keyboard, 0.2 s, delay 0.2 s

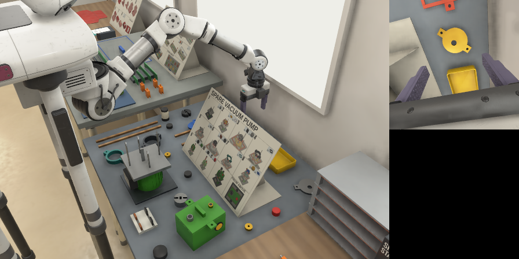R 218 794 1185, 0 100 0, 87 0 49, 92. Base. Camera 953, -2 60 80, 100 3 0

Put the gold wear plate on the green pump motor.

> d1 f35 w1
